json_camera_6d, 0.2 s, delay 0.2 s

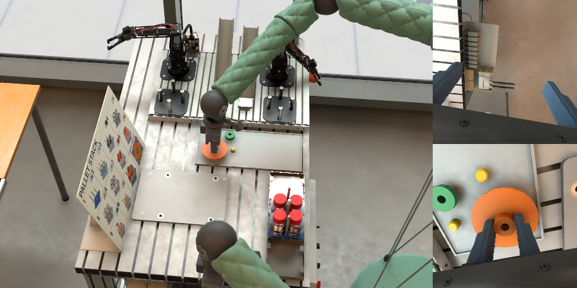R -6 6 2031, 0 63 78, -10 77 -62, 27. L 2 336 1430, 0 63 78, -20 76 -61, 110. Base. Camera 1601, 0 -63 -78
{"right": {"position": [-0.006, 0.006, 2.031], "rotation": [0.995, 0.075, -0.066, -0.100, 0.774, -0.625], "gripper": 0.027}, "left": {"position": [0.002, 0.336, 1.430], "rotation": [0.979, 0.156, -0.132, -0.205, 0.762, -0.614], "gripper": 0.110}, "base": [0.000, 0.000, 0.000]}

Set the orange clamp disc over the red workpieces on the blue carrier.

{"right": {"position": [0.032, 0.006, 1.953], "rotation": [0.995, 0.074, -0.067, -0.100, 0.775, -0.624], "gripper": 0.000}, "left": {"position": [0.002, 0.336, 1.430], "rotation": [0.979, 0.157, -0.132, -0.205, 0.762, -0.614], "gripper": 0.110}, "base": [0.000, 0.000, 0.000]}
